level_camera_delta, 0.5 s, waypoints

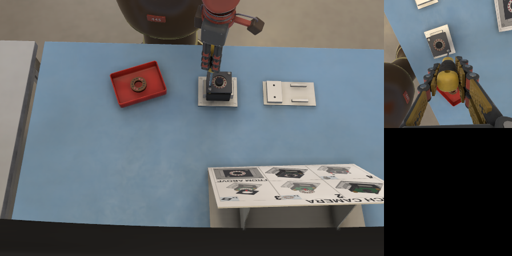R 63 790 481, 0 100 0, -27 0 -96, 30. Base. Camera 1029, 1 94 35, 100 -1 0

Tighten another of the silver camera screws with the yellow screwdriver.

R499500497500360500470 B500500500
